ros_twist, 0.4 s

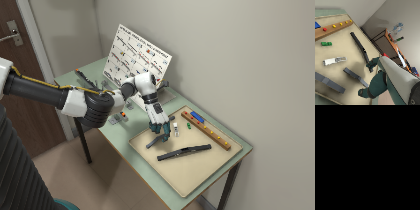R 144 -683 64, -12 17 -98, -82 -57 0, 75, tips 15 4 125, 23 93 126, 6 95 126, -10 40 66, -21 39 60. Base. Camera -599 -612 916, 73 -7 -68, -10 -100 0

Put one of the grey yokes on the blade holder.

twist: {linear: {x: 0.001, y: 0.000, z: -0.065}, angular: {x: 0.01, y: 0.02, z: 0.00}}
gripper: {position: 0.041}
thumb: {thumb_x: 0.000, thumb_y: 0.037, thumb_z: 0.000}
index: {index_x: 0.000, index_y: -0.037, index_z: 0.000}
middle: {middle_x: 0.001, middle_y: -0.042, middle_z: 0.000}
ring: {ring_x: 0.000, ring_y: 0.000, ring_z: 0.000}
little: {little_x: 0.000, little_y: 0.000, little_z: 0.000}
cmd_vel: {linear: {x: 0.000, y: 0.000}, angular: {z: 0.000}}
